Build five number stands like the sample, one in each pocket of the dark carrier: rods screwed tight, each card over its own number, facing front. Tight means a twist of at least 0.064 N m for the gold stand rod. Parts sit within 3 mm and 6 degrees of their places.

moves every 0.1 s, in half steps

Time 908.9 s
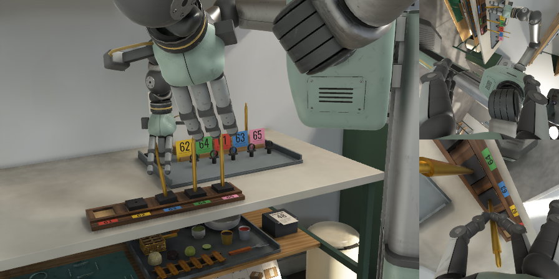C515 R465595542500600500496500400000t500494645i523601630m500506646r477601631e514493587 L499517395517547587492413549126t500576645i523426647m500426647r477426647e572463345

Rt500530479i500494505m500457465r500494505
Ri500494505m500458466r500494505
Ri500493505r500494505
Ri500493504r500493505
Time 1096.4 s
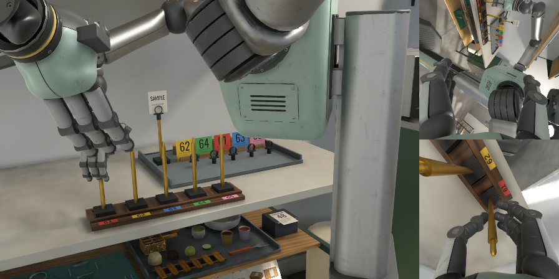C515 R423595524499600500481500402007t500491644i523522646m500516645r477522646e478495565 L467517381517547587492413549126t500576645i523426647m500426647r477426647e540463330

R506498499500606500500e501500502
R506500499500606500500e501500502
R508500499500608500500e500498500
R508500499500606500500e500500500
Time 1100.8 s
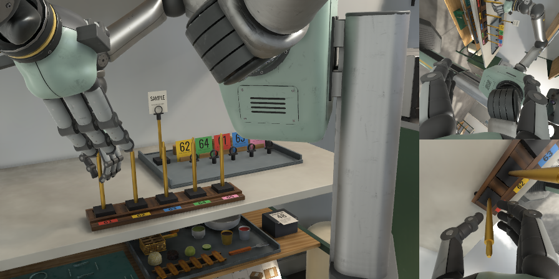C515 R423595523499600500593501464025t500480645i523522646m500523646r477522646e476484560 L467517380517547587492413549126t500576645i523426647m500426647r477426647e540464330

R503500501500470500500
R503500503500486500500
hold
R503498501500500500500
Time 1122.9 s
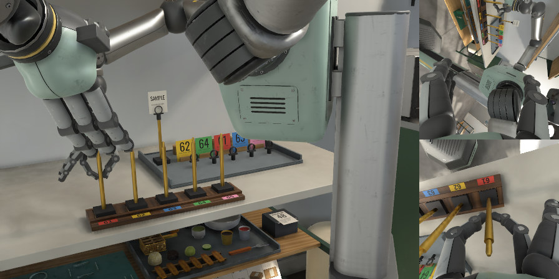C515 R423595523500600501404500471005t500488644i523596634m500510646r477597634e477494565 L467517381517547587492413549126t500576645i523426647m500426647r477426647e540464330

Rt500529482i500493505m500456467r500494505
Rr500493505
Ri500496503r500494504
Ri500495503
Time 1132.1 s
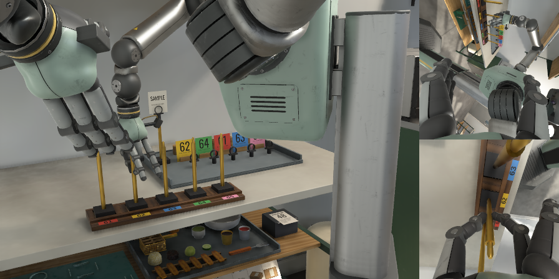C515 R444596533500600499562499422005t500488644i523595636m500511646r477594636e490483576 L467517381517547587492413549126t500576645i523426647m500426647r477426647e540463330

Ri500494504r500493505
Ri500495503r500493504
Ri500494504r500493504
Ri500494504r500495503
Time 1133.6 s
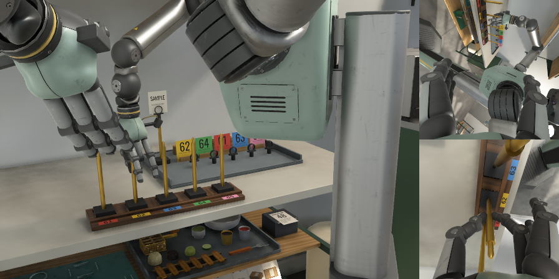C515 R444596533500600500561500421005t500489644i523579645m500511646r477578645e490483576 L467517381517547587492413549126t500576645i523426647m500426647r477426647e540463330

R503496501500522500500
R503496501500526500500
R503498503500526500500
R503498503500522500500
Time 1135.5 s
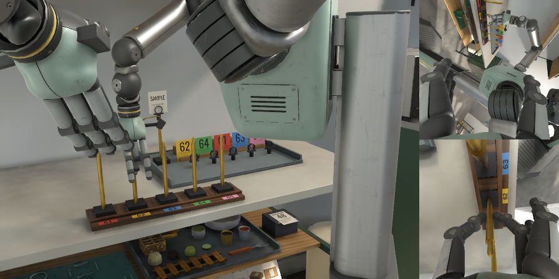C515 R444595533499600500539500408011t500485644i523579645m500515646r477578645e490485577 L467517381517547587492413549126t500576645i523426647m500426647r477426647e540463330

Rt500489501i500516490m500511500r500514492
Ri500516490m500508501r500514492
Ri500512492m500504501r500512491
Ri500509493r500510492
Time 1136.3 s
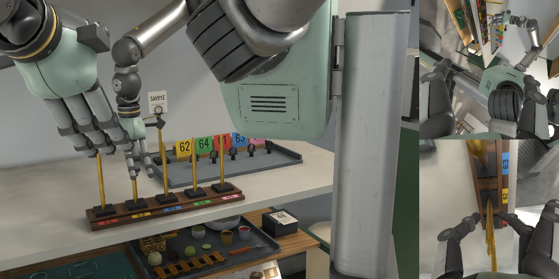C515 R444595533499600500539500408032t500475645i523600632m500524647r477603629e490485577 L467517381517547587492413549126t500576645i523426647m500426647r477426647e540463330

Ri500503497
R503494501i500501499 L503494501
R503482501e499484498 L503480501e497484499
R503464501e499468498 L503464501e497466499
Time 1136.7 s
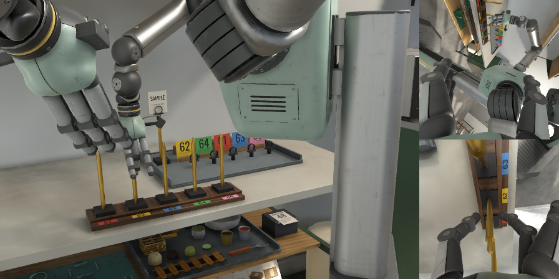C515 R444594533500600500539500408032t500475645i523603629m500524647r477603629e490484577 L467515381518547587492413549126t500576645i523426647m500426647r477426647e540462330

R503454501e500458500 L505454502e499458498
R503456501e497458499 L505456502e499458498
R503466501e497464497 L503464501e495462498
R503480501 L503480501
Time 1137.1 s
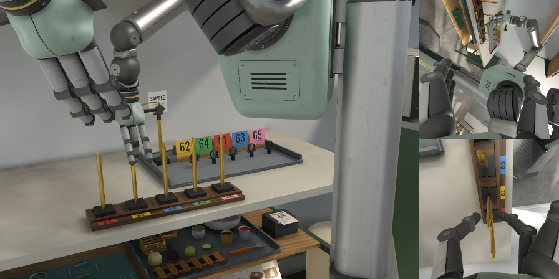C515 R444585533499600500539500408032t500475645i523603629m500524647r477603629e490474577 L467506381517547587492413549126t500576645i523426647m500426647r477426647e540453330

hold
hold
hold
hold
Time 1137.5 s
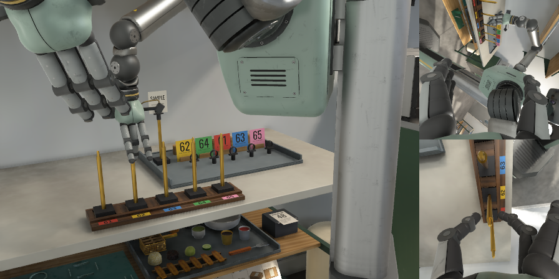C515 R444584533499600500539500408032t500475645i523603629m500524647r477603629e490474577 L467506381517547587492413549126t500576645i523426647m500426647r477426647e540453330

R503492501
R503486501
R503476501
R503464503500498500500
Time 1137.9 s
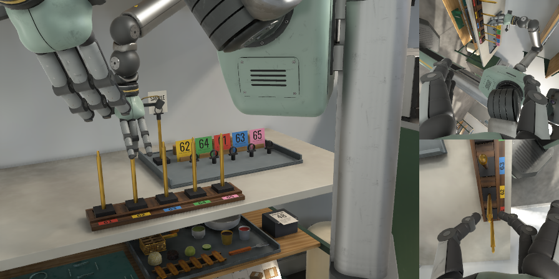C515 R444580533499600500539500408032t500475645i523603629m500524647r477603629e491472577 L467506381517547587492413549126t500576645i523426647m500426647r477426647e540453330

R502452505
R506448513499498498500
R512462536499498498500
R517480564500498500500e543486529
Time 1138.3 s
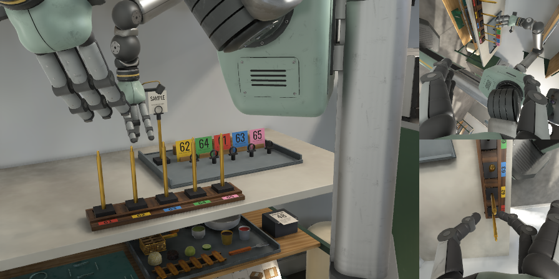C515 R445572538500600500540500409032t500475645i523603629m500524647r477603629e496468579 L467506380517547587492413549126t500576645i523426647m500426647r477426647e540453330

R522496580
R527502586
R530506587500498500500
R529504586
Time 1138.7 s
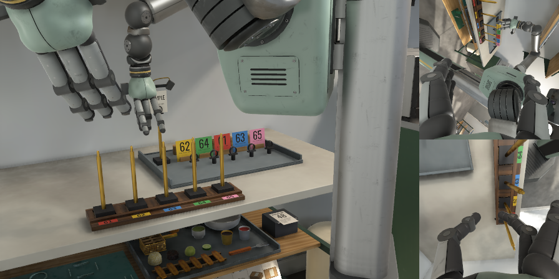C515 R451572557500600499542499409032t500475645i523603629m500524647r477603629e508468587 L467506381517547587492413549126t500576645i523426647m500426647r477426647e540452330

R528504584
R528506584e554524529
R534520581
R538534575
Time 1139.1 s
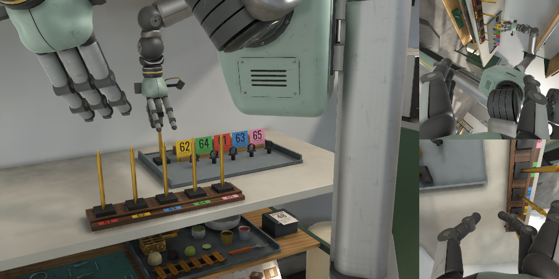C515 R457576574500600499542499409032t500475645i523603629m500524647r477603629e520473594 L467506381517547587492413549126t500576645i523426647m500426647r477426647e540453330

R539540573
R538540571e543538518
R538540571500498500500
R540540570
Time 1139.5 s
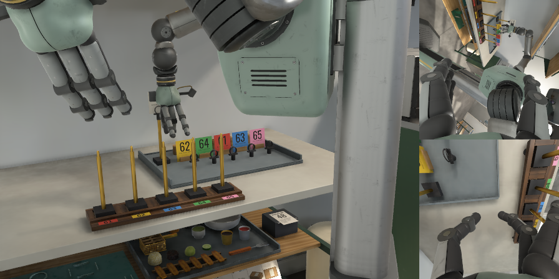C515 R465585590500600499542499409032t500475645i523603629m500524647r477603629e530481598 L467506381517547587492413549126t500576645i523426647m500426647r477426647e540453330

R537538569e535534511
R536538572
R537540573e529532507
R536540572
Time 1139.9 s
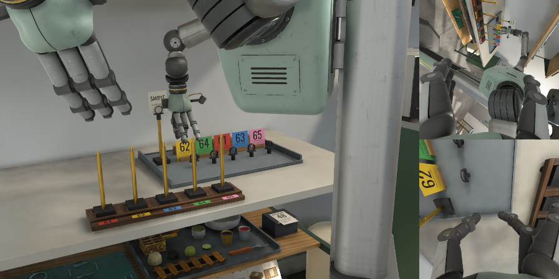C515 R473594606500600499542499409032t500475645i523603629m500524647r477603629e537487599 L467506381517547587492413549126t500576645i523426647m500426647r477426647e540452330

R537538569
R534536568
R533534560e509522500
R526532550
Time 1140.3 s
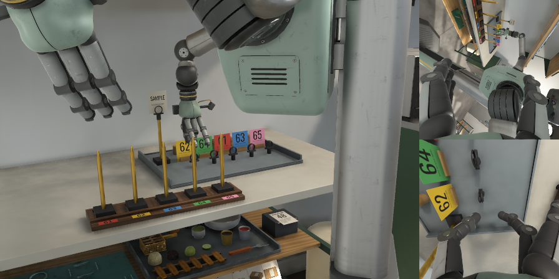C515 R480602619500600499542499409032t500475645i523603629m500524647r477603629e540492600 L467506381517547587492413549126t500576645i523426647m500426647r477426647e540452330

R518532536
R510528524
R507520510
R504510505
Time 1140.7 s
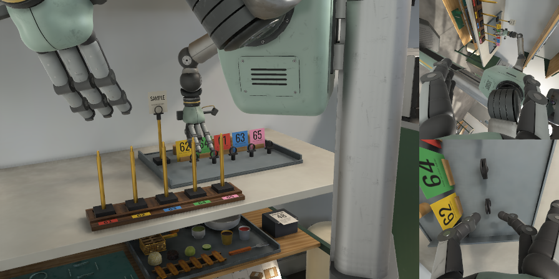C515 R482607624500600499542499409032t500475645i523603629m500524647r477603629e539495600 L467506381517547587492413549126t500576645i523426647m500426647r477426647e540452330

R503502501
R503500501
hold
R502500499
hold
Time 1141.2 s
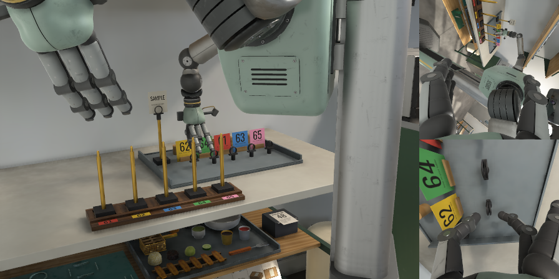C515 R482608625500600499542499409032t500475645i523603629m500524647r477603629e539495600 L467506381517547587492413549126t500576645i523426647m500426647r477426647e540452330

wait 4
R501498497
hold
hold
hold
R501500497
R499504498
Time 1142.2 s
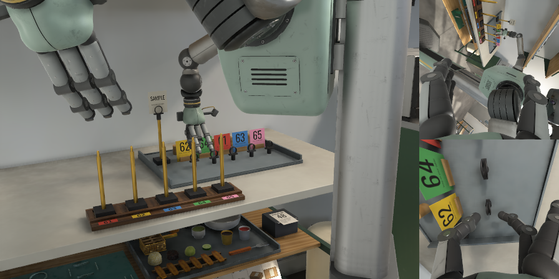C515 R482608624500600499542499409032t500475645i523603629m500524647r477603629e538495600 L467506381517547587492413549126t500576645i523426647m500426647r477426647e540452330

R497512499
R497518499503500501500
R500524500
R500530500
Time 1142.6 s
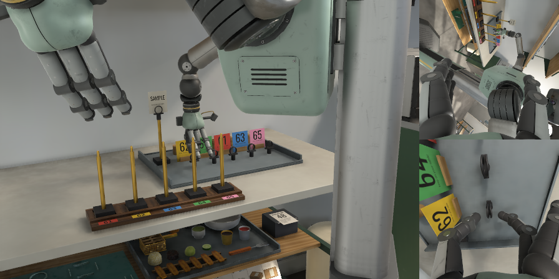C515 R481613624500600500542500409032t500475645i523603629m500524647r477603629e537497599 L467506381517547587492413549126t500576645i523426647m500426647r477426647e540452330

R500534500
R499534498
R501530497
R503522497
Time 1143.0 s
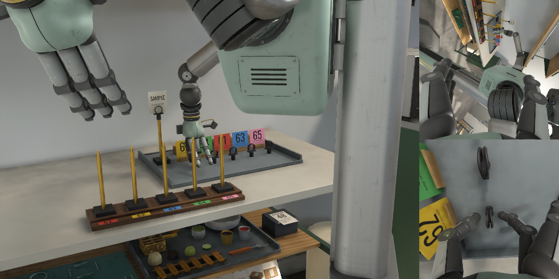C515 R481620624500600500542500409032t500475645i523603629m500524647r477603629e533500599 L467506381517547587492413549126t500576645i523426647m500426647r477426647e540452330

R502512499
R502506499
R502502499
R502502499
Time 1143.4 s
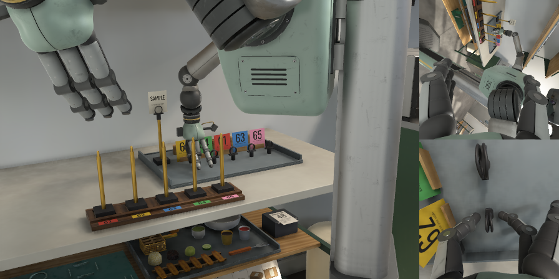C515 R481622624500600500542500409032t500475645i523603629m500524647r477603629e532501598 L467506381517547587492413549126t500576645i523426647m500426647r477426647e540452330

hold
hold
hold
R506498499
R509498500
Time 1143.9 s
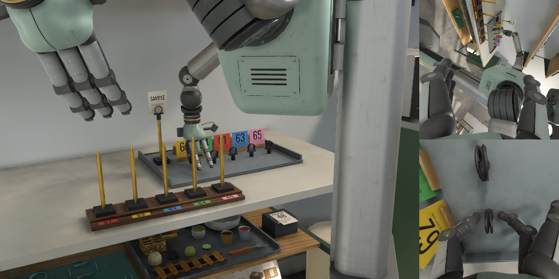C515 R482622624500600500542500409032t500475645i523603629m500524647r477603629e532501598 L467506381517547587492413549126t500576645i523426647m500426647r477426647e540452330

hold
hold
R502498499
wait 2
Rt500503500m500496500
R500498500t500505500m500494500
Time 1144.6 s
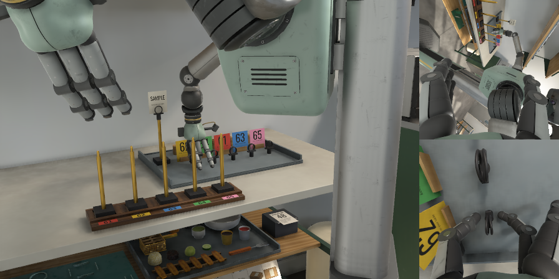C515 R482622625500600500542500409029t500476645i523603629m500523647r477603629e533501598 L467506381517547587492413549126t500576645i523426647m500426647r477426647e540452330

hold
Rt500505500m500494500
Rt500505500m500494500
Rt500505500m500494500
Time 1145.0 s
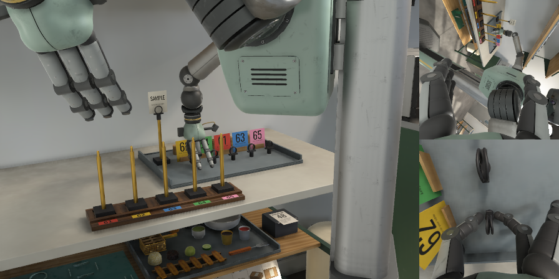C515 R482622625500600500542500409016t500482645i523603629m500516647r477603629e533501598 L467506381517547587492413549126t500576645i523426647m500426647r477426647e540452330

Rt500505500m500494500
Rt500505500m500499499
Rt500501500m500497499
Rt500511495i500497503m500479490r500498501
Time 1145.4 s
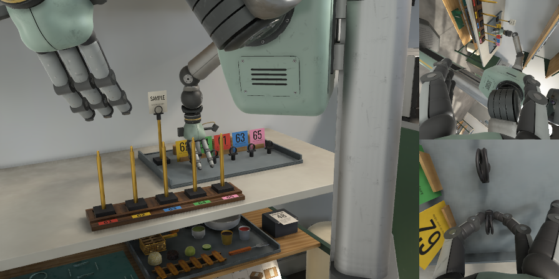C515 R482622625500600500542500409012t500484645i523603629m500514647r477603629e533501598 L467506381517547587492413549126t500576645i523426647m500426647r477426647e540452330

Rt500522488i500494505m500463478r500495504
Rt500530482i500494505m500455467r500494505
Ri500494505r500494505
Ri500494505r500494505
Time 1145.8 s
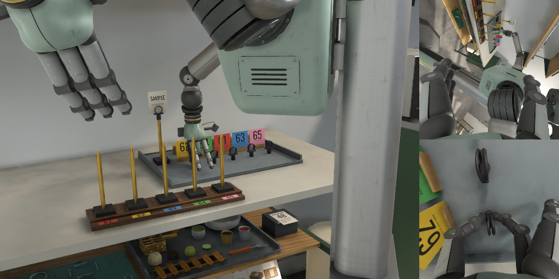C515 R482622625500600500542500409008t500487643i523596635m500513646r477596635e533501598 L467506381517547587492413549126t500576645i523426647m500426647r477426647e540452330

Ri500494505r500493505
Ri500494504m500455467r500493505
Ri500496503r500493504
Ri500497502r500494504
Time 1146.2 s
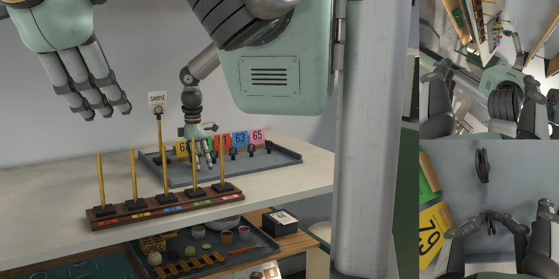C515 R482622625500600500542500409008t500487643i523590639m500513646r477587640e533501598 L467506381517547587492413549126t500576645i523426647m500426647r477426647e540452330

Ri500497502r500495503
Ri500499501r500495503
Ri500499501r500497501
hold
Ri500500499r500498501
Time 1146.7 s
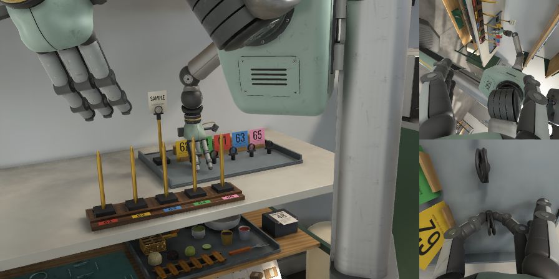C515 R482622625500600500542500409008t500487643i523588641m500513646r477582643e533501598 L467506381517547587492413549126t500576645i523426647m500426647r477426647e540452330

Rt500527484i500501499r500496502
Ri500499500
Ri500495503r500498501
hold
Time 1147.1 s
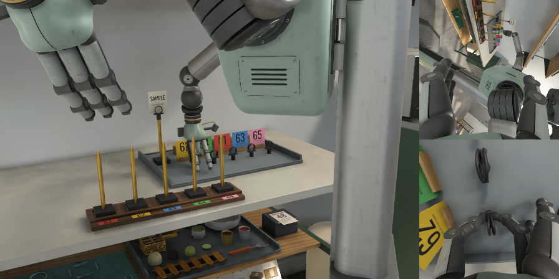C515 R482622625500600500542500409008t500487643i523586641m500513646r477579645e533501598 L467506381517547587492413549126t500576645i523426647m500426647r477426647e540452330

hold
hold
hold
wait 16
R500492500
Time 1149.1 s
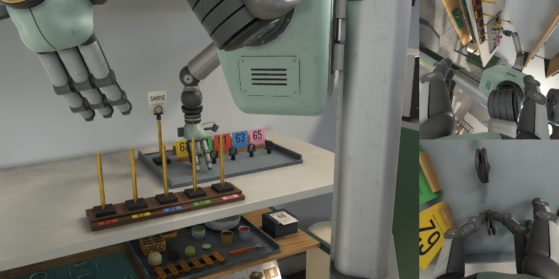C515 R482622625500600500542500409008t500487643i523583644m500513646r477579645e533501598 L467506381517547587492413549126t500576645i523426647m500426647r477426647e540452330

R500486500
R502476499
R500466500
R498454496
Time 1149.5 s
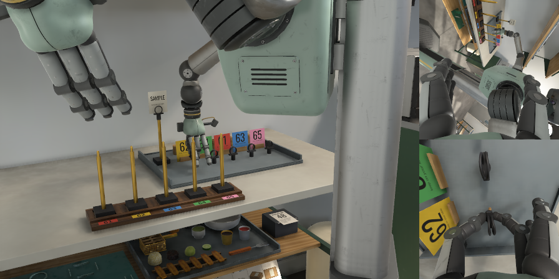C515 R481617625499600500542501409008t500487643i523583644m500513646r477579645e535499599 L467506381517547587492413549126t500576645i523426647m500426647r477426647e540452330

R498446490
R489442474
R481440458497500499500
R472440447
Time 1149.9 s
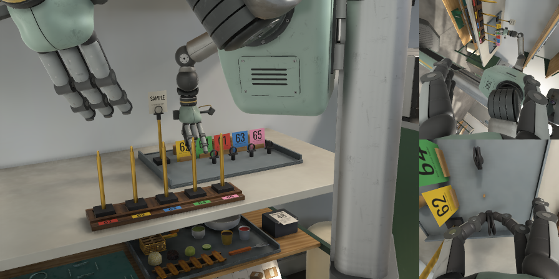C515 R478604619499600500542500409008t500487643i523582644m500513646r477579645e539495600 L467506381517547587492413549126t500576645i523426647m500426647r477426647e540452330

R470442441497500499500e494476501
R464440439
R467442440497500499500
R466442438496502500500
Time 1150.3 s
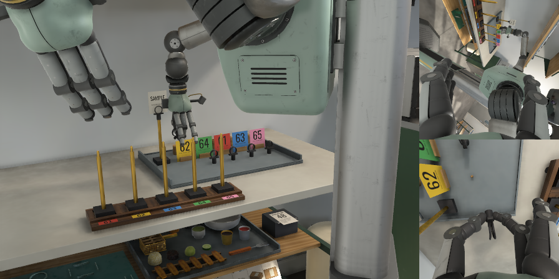C515 R471592606500600498542498409008t500487643i523582644m500513646r477579645e537490600 L467506381517547587492413549126t500576645i523426647m500426647r477426647e540452330

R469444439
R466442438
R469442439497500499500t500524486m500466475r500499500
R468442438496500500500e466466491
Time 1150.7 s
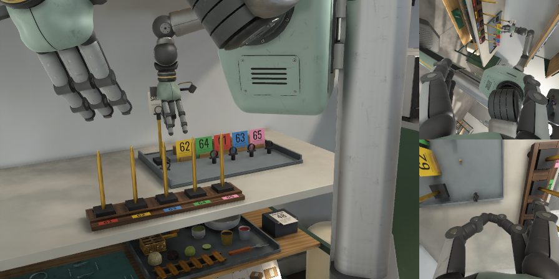C515 R463580593500600496542497409000t500492641i523582644m500503642r477578645e533487599 L467506381517547587492413549126t500576645i523426647m500426647r477426647e540452330

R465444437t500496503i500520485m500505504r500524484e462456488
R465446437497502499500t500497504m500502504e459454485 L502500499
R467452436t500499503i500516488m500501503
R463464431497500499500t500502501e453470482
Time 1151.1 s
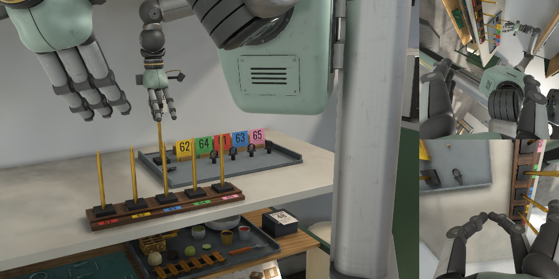C515 R455569579500600495541495409000t500489645i523601630m500505647r477601630e525478596 L467506381517547587492413549126t500576645i523426647m500426647r477426647e540452330

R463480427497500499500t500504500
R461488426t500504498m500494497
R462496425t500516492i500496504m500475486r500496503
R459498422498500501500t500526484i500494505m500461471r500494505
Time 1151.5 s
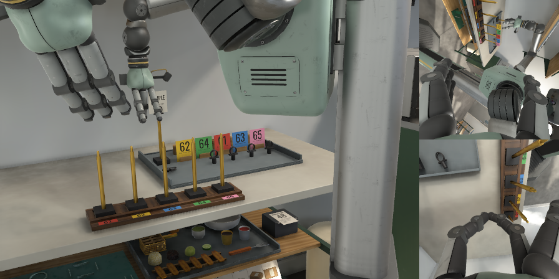C515 R446567562501600494541494409000t500492644i523601631m500503646r477600631e513475591 L467506381517547587492413549126t500576645i523426647m500426647r477426647e540452330

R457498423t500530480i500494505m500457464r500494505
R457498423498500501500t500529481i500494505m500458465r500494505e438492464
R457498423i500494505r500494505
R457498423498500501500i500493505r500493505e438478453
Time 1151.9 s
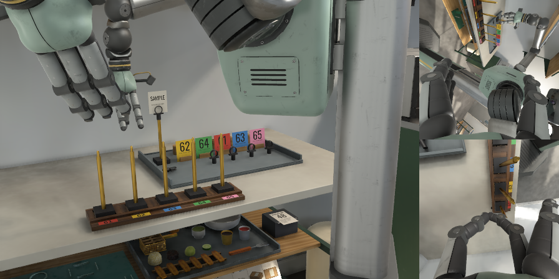C515 R436567545500600493540494409000t500493644i523594637m500503646r477594637e500474584 L467506381517547587492413549126t500576645i523426647m500426647r477426647e540452330

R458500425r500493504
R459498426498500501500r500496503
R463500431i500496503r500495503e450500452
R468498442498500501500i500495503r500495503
